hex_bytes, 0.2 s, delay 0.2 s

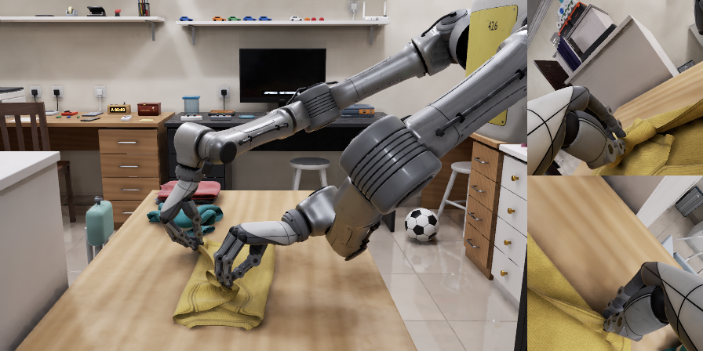R -159 428 1118, 41 91 10, -88 43 -20, 0, tips 17 42 135, 26 55 136, 6 54 136, -11 52 132. L -68 417 904, -49 85 -20, 78 53 33, 0, tips 18 -46 132, 25 -60 135, 7 -60 134, -11 -56 132. Base. Camera 1222, 0 24 97, 100 0 0

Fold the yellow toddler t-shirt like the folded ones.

7FD7DE80679180F835FFF7F27DF8098088338078018208028008197FE800800800800800800FFF800800800800800800800800800800800800800800800
